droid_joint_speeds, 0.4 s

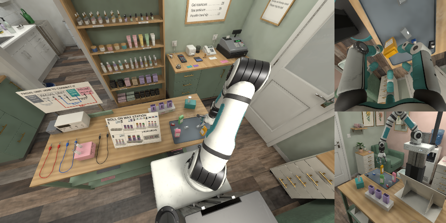R joints 40 39 119 0 22 40, 398 -280 171, 0 0 -100, 19 -98 0, 65, tips 0 -41 147, 38 -12 147, 24 33 146, -24 33 147, -39 -13 147. Torso joints 925. Base. Head -14 53. Camera 14 167 1003, 59 -15 -80, -25 -97 0

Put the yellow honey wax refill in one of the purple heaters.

[0.01, 0.19, -0.06, 0.02, -0.14, -0.05, 0.59, 0.000, 0.000, 0.000, 0.000, 0.000, 0.000, 0.000, 0.000, 0.000, 0.000, 0.000, 0.000, 0.000, 0.000, 0.000, 0.000, 0.000, 0.000, 0.000, 0.00, 0.00]
